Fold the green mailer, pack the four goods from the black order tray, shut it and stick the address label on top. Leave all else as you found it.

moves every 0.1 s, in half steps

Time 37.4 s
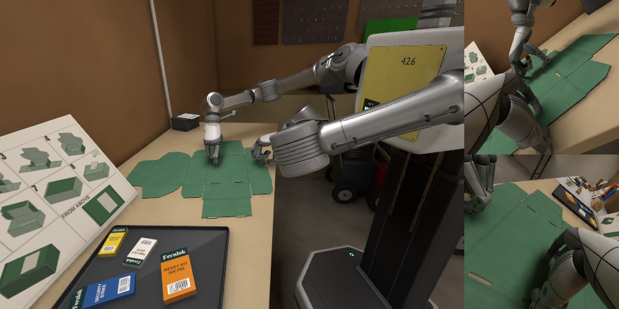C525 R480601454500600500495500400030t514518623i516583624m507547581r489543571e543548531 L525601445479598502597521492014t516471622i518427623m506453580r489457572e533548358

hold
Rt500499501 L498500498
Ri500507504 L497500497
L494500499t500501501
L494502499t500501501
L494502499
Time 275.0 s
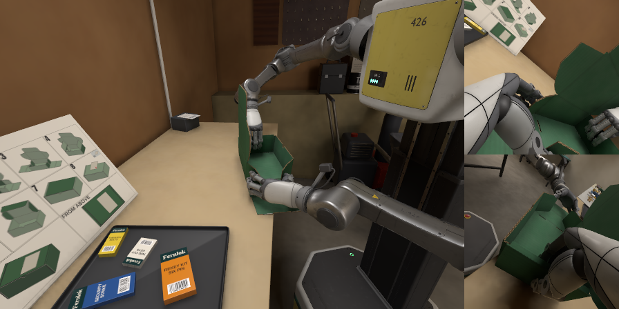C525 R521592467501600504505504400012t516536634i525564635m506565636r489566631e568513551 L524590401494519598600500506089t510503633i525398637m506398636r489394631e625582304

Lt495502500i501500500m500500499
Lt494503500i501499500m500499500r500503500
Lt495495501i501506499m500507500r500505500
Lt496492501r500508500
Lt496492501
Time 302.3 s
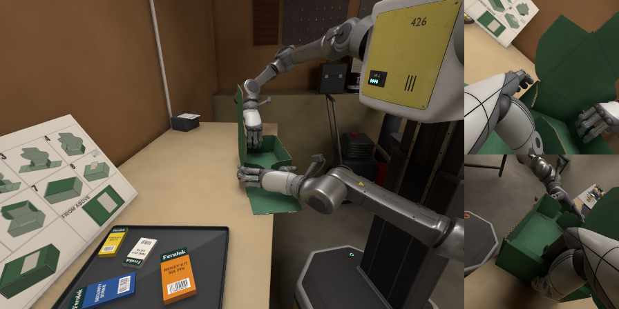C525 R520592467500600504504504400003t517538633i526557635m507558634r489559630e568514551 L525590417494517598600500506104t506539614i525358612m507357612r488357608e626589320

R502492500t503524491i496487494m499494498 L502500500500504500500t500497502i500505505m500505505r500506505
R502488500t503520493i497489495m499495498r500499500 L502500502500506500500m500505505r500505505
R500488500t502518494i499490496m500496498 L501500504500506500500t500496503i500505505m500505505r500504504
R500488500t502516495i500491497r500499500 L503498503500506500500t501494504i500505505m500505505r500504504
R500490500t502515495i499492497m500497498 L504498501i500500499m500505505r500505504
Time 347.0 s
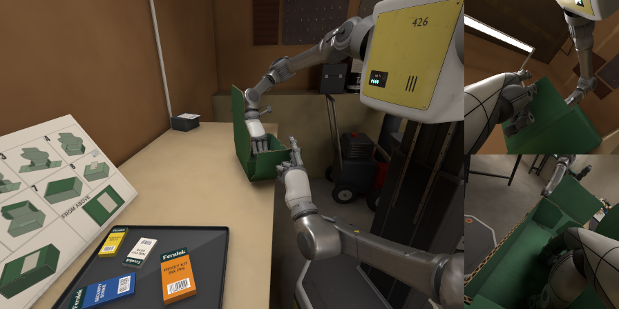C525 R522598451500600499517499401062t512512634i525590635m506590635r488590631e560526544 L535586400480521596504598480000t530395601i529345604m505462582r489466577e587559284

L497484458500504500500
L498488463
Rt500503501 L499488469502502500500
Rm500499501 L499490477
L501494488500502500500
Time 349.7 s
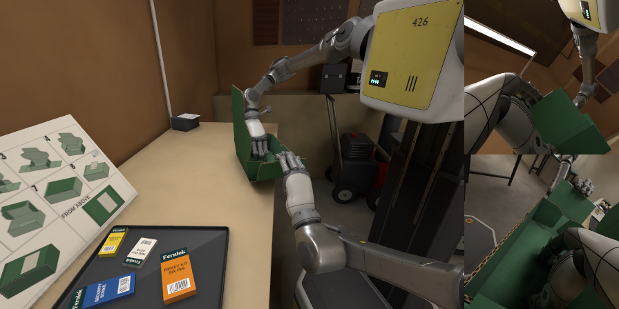C525 R522598452500600499517499401061t512512634i525590636m506590635r488590631e560526544 L534583391483519597503598481077t512492634i525396636m506403635r489401631e587554279

L499504506t501495500i500494500m500511500r500510500
L500502508502500500500t501496500m500505500r500505500
L500502508t501497500m500504500r500505500
L498502508502500500500t500493500i500505501m500501500r500498500
L497502505t500501500i500499500r500501500
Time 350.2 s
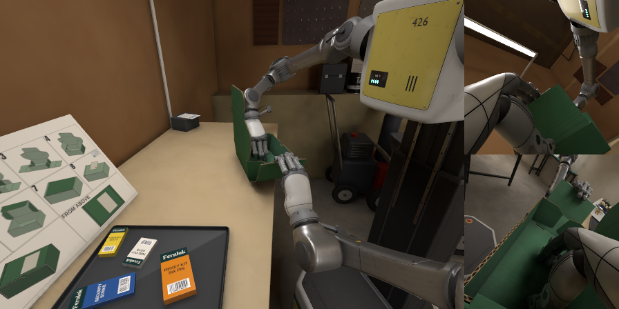C525 R522598452500600499517499401061t512512634i525589636m506590635r488590631e560526544 L534583393483517597503598483066t513485634i525394636m506411635r489409631e586556281

Lt500500501i500502499m500501500r500503500
Ri500500499 L500500502t500501500i500504499
Li500509499
Li500509500
Li500510500
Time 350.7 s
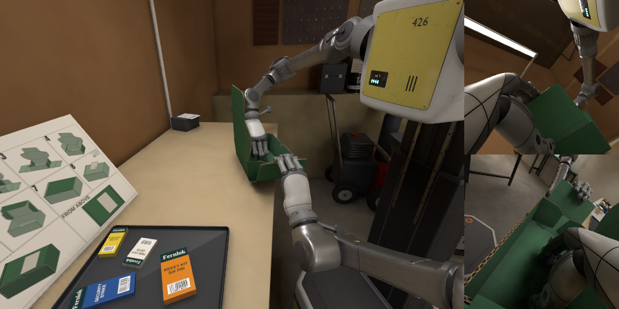C525 R522598451500600499517499401061t512512634i525589635m506590635r488590631e560526544 L534584393483517597503598483061t513485634i525404635m506412635r489412631e586556282

L501500506
L499500512i500506500
L496498518498500500500t500494500m500502500
L494498519t501481498i500509500m500506500
L495496521498500500500t500499500i500501500m500501500
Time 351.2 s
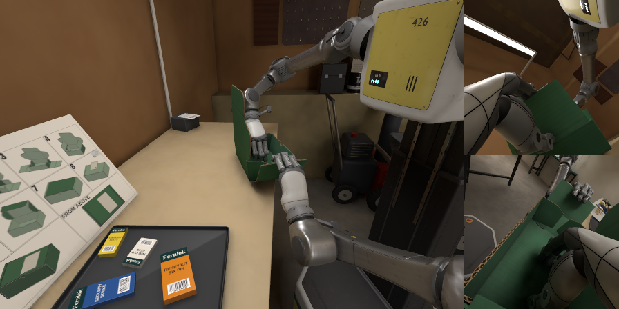C525 R522598451500600499517500401061t512512634i525589635m506590635r488590631e560526544 L533584397483518597503598482043t514475633i525415635m506416635r489412631e585557283

Rt500503500 L497496524496500499500t499508500i500499500m500498500
L496498526496500499500t498513501
L493498529494498499500t499509500e485502511
L491496529490498500500
L494494527488500499500t500498500i500501500r500501500
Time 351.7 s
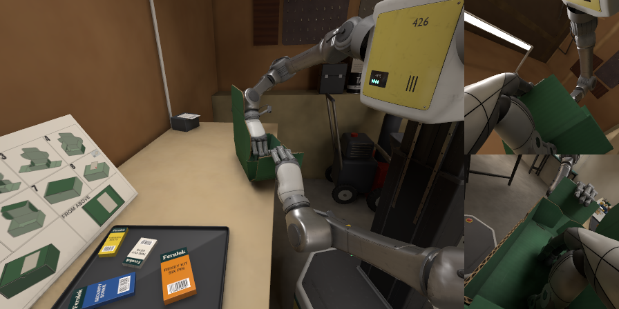C525 R522598451500600500517500401061t512512634i525589635m506589635r488590631e560526544 L531583403482525595504597475066t511493633i525409635m506413635r489412631e582557285

L493494529486500497500t502486500i500505500m500502500r500505500
L493494531486500497500t503474498i499511500m500505499
L493496531484500498500t504461495i498519499m500508499r500503500
L493498533484500498500t505455491i498523498m500508498r500504499
Rt501507500i500501501m500503502 L492498535484500497500t504460493i499520499
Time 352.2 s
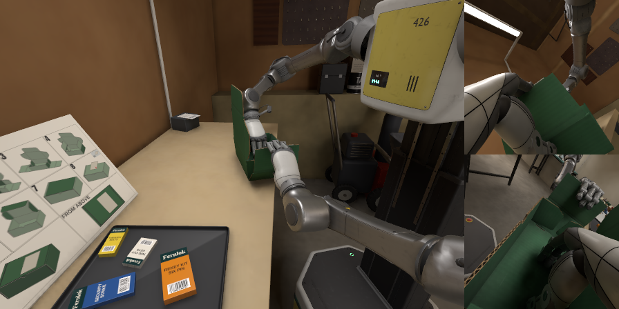C525 R522598452500600500516500401062t512508634i525588635m506585635r488590631e560526544 L530581409483541590507591460058t512491634i524412634m506422633r489415631e580554284

Rt501508500i500502501m500505502 L492500535482500496500t503465495i499516500m500501500r500504500
Rt501509500 L493504533482500498500t502472496i499512500m500497501r500502500
Ri500504501m501507502 L493506531482500498500t502478498i499509501m500495502
Rt501509500m501508502 L493508529482500496500t501482499i500507501m500495501r500501500
Ri500505500m501509501 L494510527484500497500t501485500i500506501m500496501
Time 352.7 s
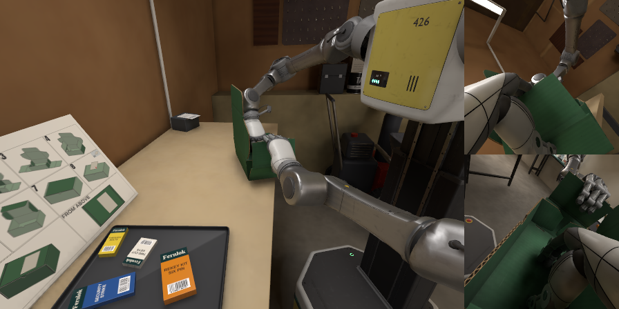C525 R522598452500600499516499401060t512511634i525587636m506586635r488590631e560526544 L529579413485559579511581442063t512492634i525409634m506417635r489415631e576551284

Rt501509500m501509501 L495512523486500497500t501485500
Ri501505500m501509501 L495514521490500498500t502480499i499510501m500500499
Ri501505500 L496516518494500499500t502472497i499515500m500503499r499502500
Rm500508501 L497516514496500499500t503465495i499519499m500505499r499503500
Lt503464495i499520499
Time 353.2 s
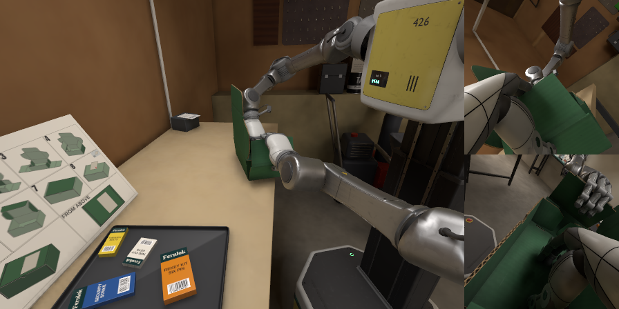C525 R522598452500600500516500401062t512511634i525589635m507590635r488590631e560526544 L528580415487568572512573433060t512492633i525411634m506420634r489415631e572549285

Rt501509499i500505500 L497516512t503466495i499517499r500503500
L497516512504500501500t502471497i499513500m500499500
Lt502474498i499511501m500497501r500502500
L498516510t502478499i499508501m500496501
Rt501506500 Lt500499500i500493500m500492501r500492500
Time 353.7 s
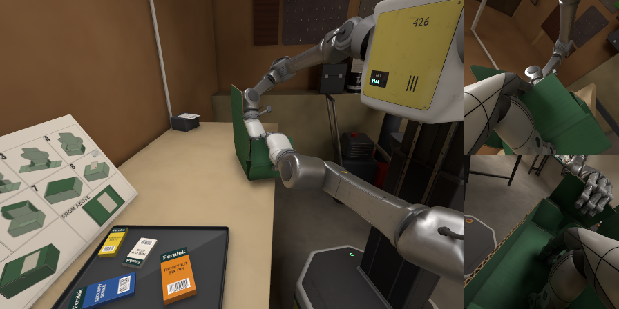C525 R522598452500600499517499401060t513514633i525591635m506591635r488590631e560526544 L528580415486569572512573433063t512492634i525409634m506417635r489415631e572549285

Rt501505501m500505502 Lt500499500i499496501m500484502r500484500
Lt500499500i500484498m500484501r499484500
Rt501504501i500501500 Li500484497m499483500r498484499
Rt500503500i500497500 Li499484496m499483499r498484497
Rt500502500m500504502 Li499484495m499483498r498484496
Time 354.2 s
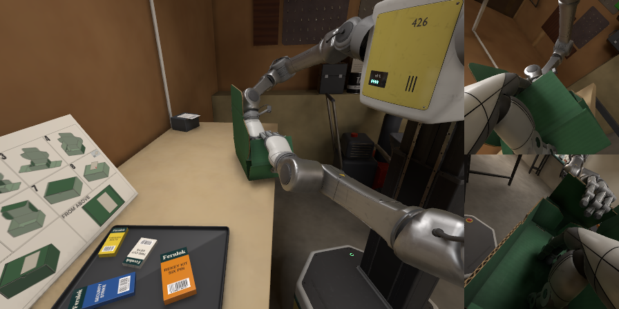C525 R522598452500600500517500401060t513515634i525592635m506591635r488590631e560526544 L528581417486567573512574434091t511494633i525384630m506390636r487387629e573551286

Ri500497500m500503502 Li500484494m500483497r499484495
R504516501t500501500 Li501485493m500483496r499486495
Lt500499500i503485492m500484495r500489496
Rt500500501m500503501 Lm500487495r500492497
Lm500491497r500494498
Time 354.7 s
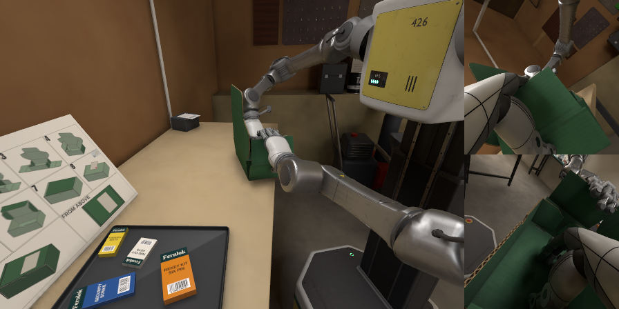C525 R522598452500600499516499401059t513515634i525590635m506591636r488590631e560526544 L528582417486567573512574434104t511493633i528361620m505364629r486367622e573551286

Rt500499500m500503501 Lm500494498r500495498
Rt500499500m500502501 Li500501500m500495499r499495498
Ri500493500m500492500r500492500 Lm500495498r499496498
Rt500499500i502491501m500489500r500490501 Lm500496498
Ri504492502r499489500 Lm500497499
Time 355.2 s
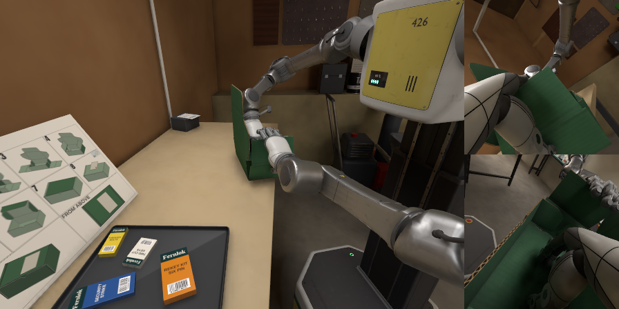C525 R522598451500600499516499401055t512513634i526584636m506585635r488582632e560526544 L528582416486567573512574434104t511494633i528362620m505356626r485361620e573551286

Ri504492501r499489500
Ri504492501m500497500r500489499
Ri504492501r501489499
Ri503491500r501489498
Ri501488499r500489498
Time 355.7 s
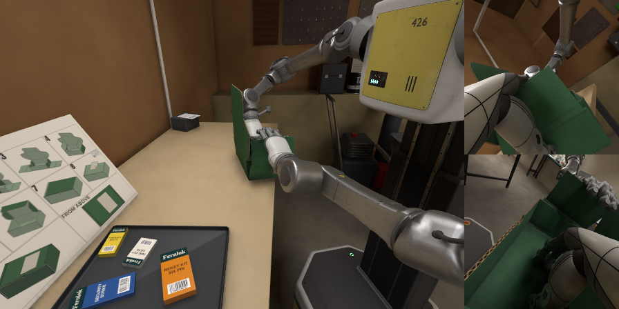C525 R522598451501600497516497401050t512513634i531579638m506579635r489564630e561526544 L528582416486567573512574434104t511493633i528361620m505355626r485361620e573551286

Ri499488499r500489497
Rr500492498
hold
Ri499494499
hold
hold
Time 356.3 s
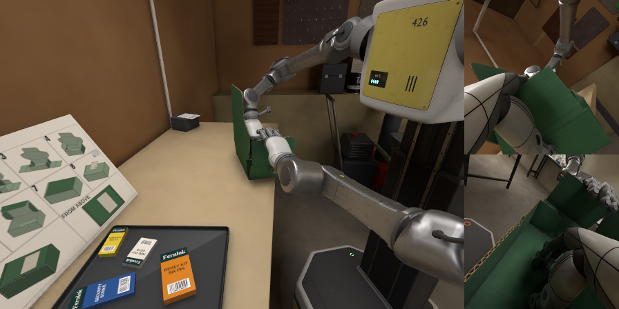C525 R522598451501600497516497401047t512513634i531573638m506579635r488554628e561526544 L528582416486567573512574434104t511493633i528361620m505355626r485361620e573551286

L500500498504500501500
L501500496510500502500
L503500497514502503500
L503500497516502503500
L503500495518500502500
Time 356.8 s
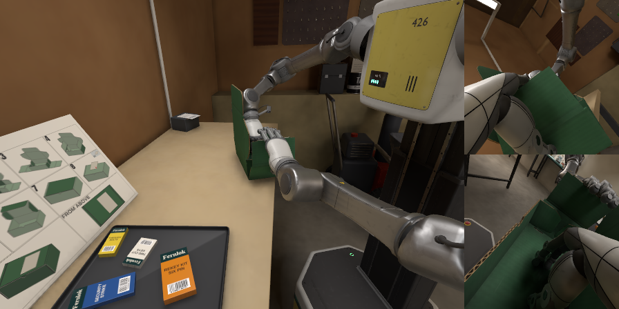C525 R522598451501600497516497401047t512513634i531573637m506579635r488554628e561526544 L528581416486561578510579440104t511493633i528361620m505355626r485361620e574552286

L504498493518500502500
L504498493518500504500
L503500495520500504500
L503502497520500502500
L500500498520500502500
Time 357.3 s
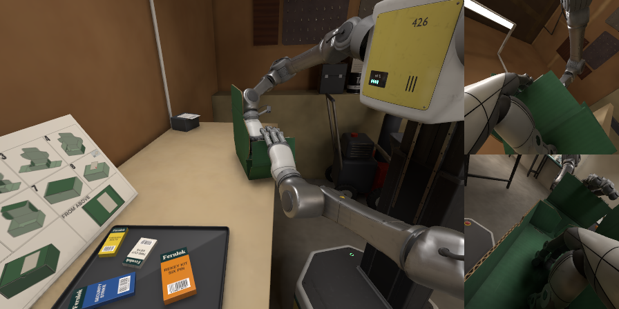C525 R522598451502600497516497401047t512513634i531573637m506579635r488554628e561526544 L529581414484544588507590457104t511493633i528361620m505355626r485361620e577556287

L500500500520500502500
L502500500520500502500
L502500502518500504500
L501498506516500503500
L498498510512500501500
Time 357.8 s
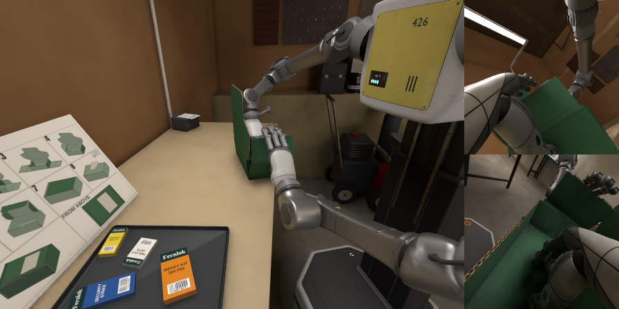C525 R522598451501600497516497401047t512513634i531573637m506579635r488554628e561526544 L529580414483527595504596473104t511493633i528361620m505355626r485361620e579560291

L498500510508500502500
hold
hold
hold
R503518507504500501500
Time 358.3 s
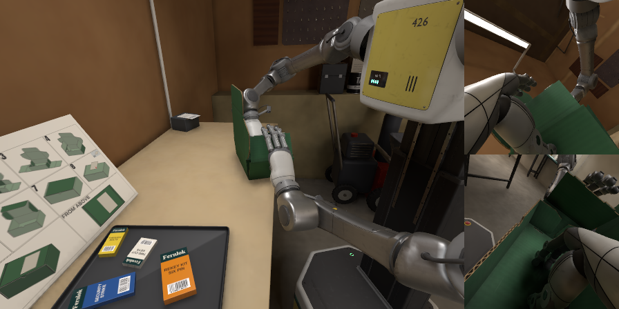C525 R522598451502600497516497401047t512513634i531573637m506579635r488554628e561526544 L528580415483524595504597476104t512492633i528361620m505355626r485361620e578562293

R503514507500500500500
R502514509496498501500i499494499
R504512509492498500500i499493499
R503510507488500499500
R503510505484500497500
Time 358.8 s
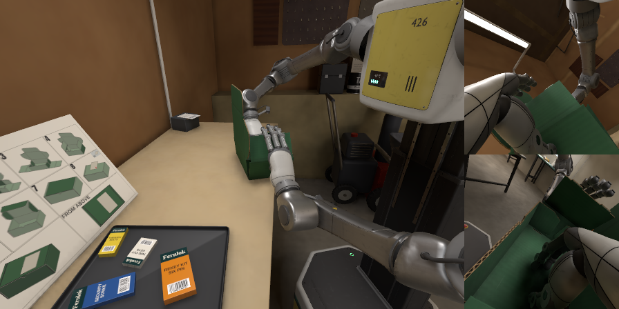C525 R522597452502600492517492402040t513516633i530566636m506579635r488554628e563527545 L528580415483524595504597476104t512492633i528361620m505355626r485361620e578562292

R502500500502500500500
hold
L500498498
hold
L504498499
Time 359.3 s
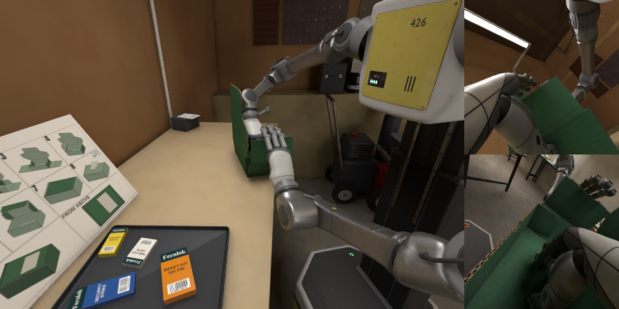C525 R522597452501600493517493402042t512513634i530565636m506579635r488554628e562526545 L528580415483524595504597476104t511493633i528361620m505355626r485361620e578562292

Li499506505m501511505r502510506
Lm501516508r503515508
Li500515508m501516507r503515507
Li502515508m501517506r501516506
Li501516507m501517505r500516505
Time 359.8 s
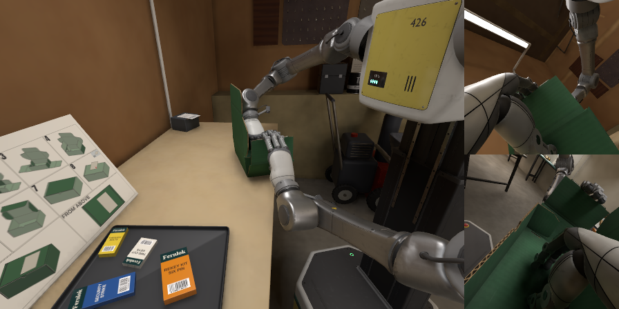C525 R522597452502600493517493402043t512513634i530565636m506579635r488554628e563526545 L528580415483524595504597476099t511493633i528379630m507378636r488383630e579562292

Li500516505m500517503r500516504
Li499516504m500517502r500517503
Li499516503m500517501r500517502
Li498516502m500517500r500517501
Li498516502m500516499r501517500
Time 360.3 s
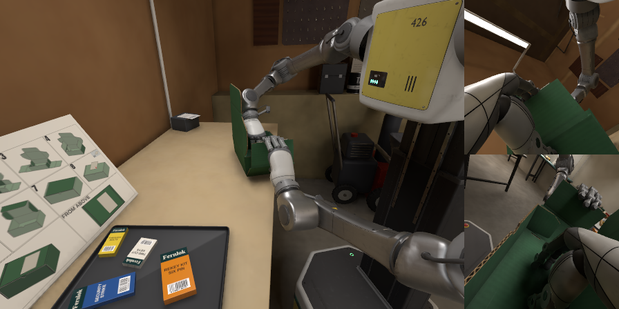C525 R522597452502600493517493402044t512512634i530565636m506579635r488554628e563526545 L528579415483524595503597476080t511499633i526400635m507407639r488402633e579561292

Li498516501m500512498r501516500
Li499516500m499510497r500516499
hold
hold
hold
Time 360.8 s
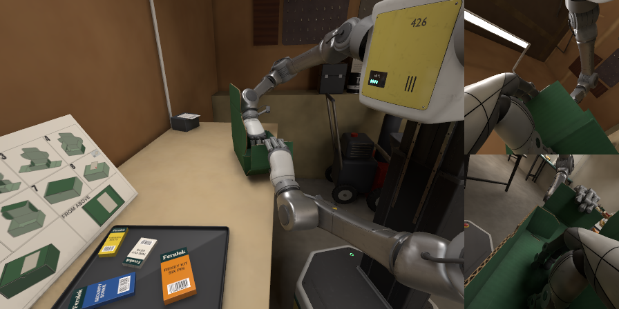C525 R522597452502600493517493402044t512512634i530565636m506579635r488554628e563526545 L528580415483525595503597476072t510502633i525409635m506418636r489414632e579561292

R502488500t502511500i495514499m500501500r500527503
R503472505500498500500t502510500i496518499m500505500
R502458511t501504500i497515499 Li500505500r499501499
R503452515500496500500t500498500i498507500m500503500r500509500 Lm500499500
R503500497500500500500 Lr500498500
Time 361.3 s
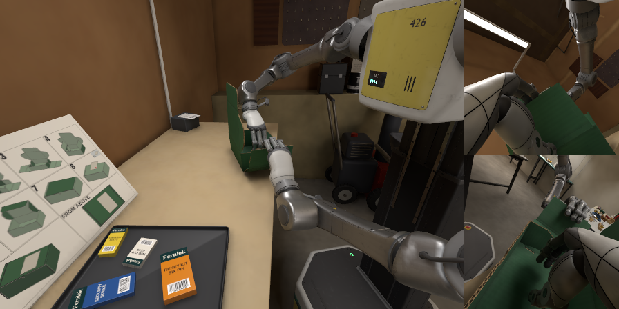C525 R522590455502600493519493402048t513520634i526583635m506584635r488581631e563521547 L528580415483524595504597476058t512492633i525417635m506419636r488419631e579562293

hold
hold
hold
hold
R502504498
R500506498
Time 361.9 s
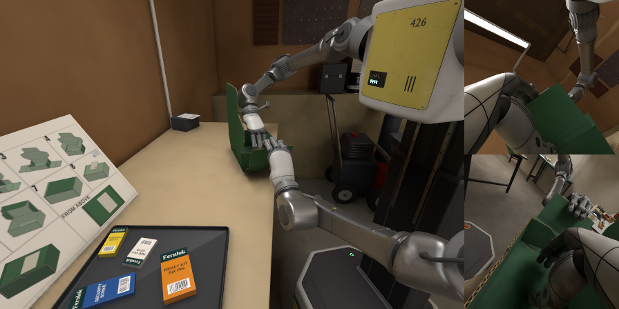C525 R522593453502600493518493402049t513518634i525584636m506584635r488584631e563523546 L528580415483524596504597476058t512492633i525418635m506418636r488417631e579562292

R502486502
R504460509502498500500
R505448515
R504444519504498501500
R501444523508500502500
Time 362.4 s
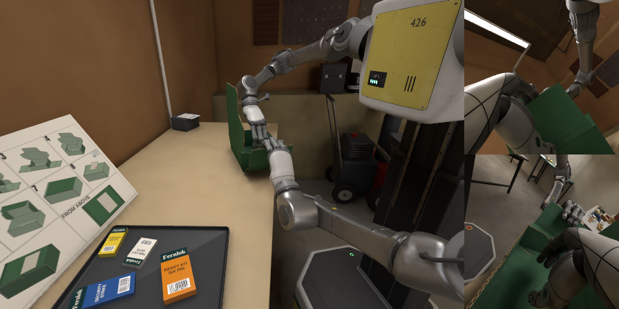C525 R522585456501600494519494402049t513518634i525584636m506584635r488584631e564516549 L528580415483524596504597476058t512492633i525418635m506418636r488417631e579562292

R501446525508500502500
R498456528506500501500
R496468536504500499500
R493482548
R492490556502500500500
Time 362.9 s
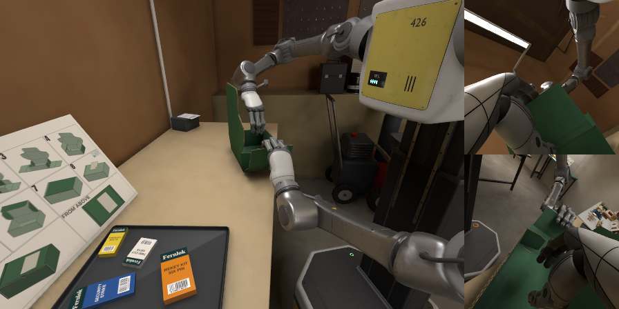C525 R520573467500600500519500402049t513518634i525584636m506584635r488584631e567504552 L528580415483524596504597476058t512492633i525418635m506418636r488417631e579562292

R492496554
R494498546
R497498532
R497498522
R499498512
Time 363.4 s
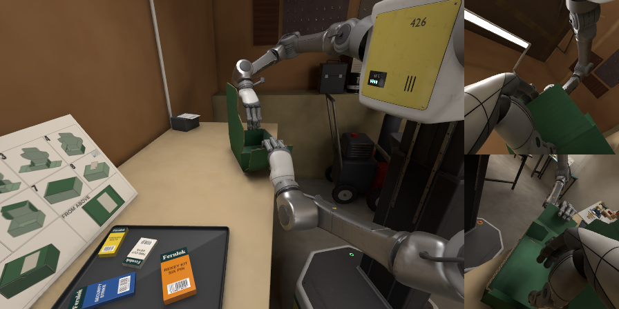C525 R518573478500600500519500402049t513518634i525584636m506584635r488584631e572499554 L528580415483524596504597476058t512492633i525418635m506418636r488417631e579562292

R502498502
hold
hold
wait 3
R501498496
hold
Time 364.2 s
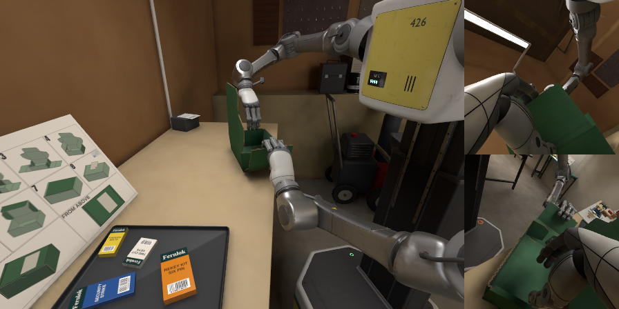C525 R518573478500600500519500402049t513518634i525584636m506584635r488584631e572499554 L528580415483524595504597476058t512492633i525418635m506418636r488417631e579562292

hold
hold
R500500508500498500500
R494502517
R488504524500498500500
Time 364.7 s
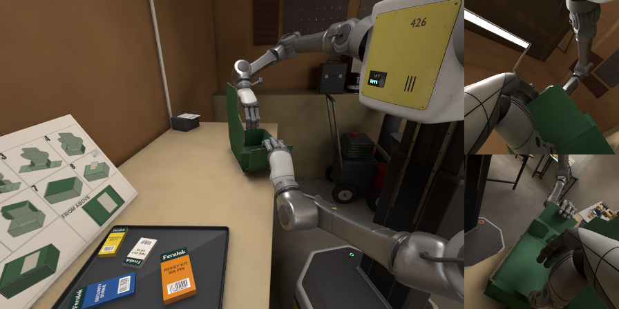C525 R517573481500600500520500402049t513518634i525584636m506584635r488584631e572499554 L528580415483524596504597476058t512492633i525418635m506418636r488417631e579562292

R488508528
R490514526500498500500
R491522521
R495530511
R500536502
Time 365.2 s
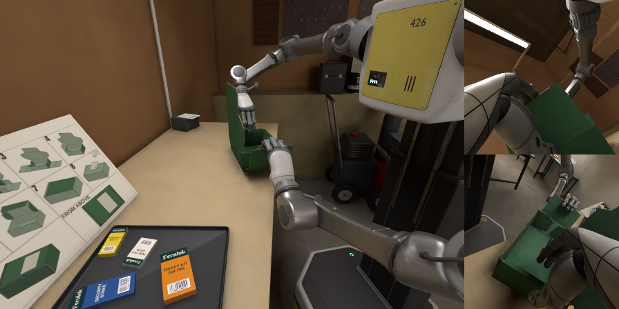C525 R514580487501600500521500402049t513518634i525584636m506584635r488584631e572502554 L528580415483524595504597476058t512492633i525418635m506418636r488417631e579562292

R500536498
R502532498
R502522500
R502514498
R503508497
